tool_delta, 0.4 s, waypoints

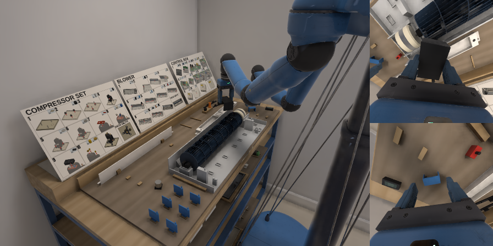R 438 596 1410, -1 100 7, -98 0 -18, 74. L 223 493 1228, 0 100 1, -96 1 -26, 58. Base. Camera 666, -1 46 89, 100 2 0

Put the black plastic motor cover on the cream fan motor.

R502500521499505500500 L513444502500501450491 B500500500
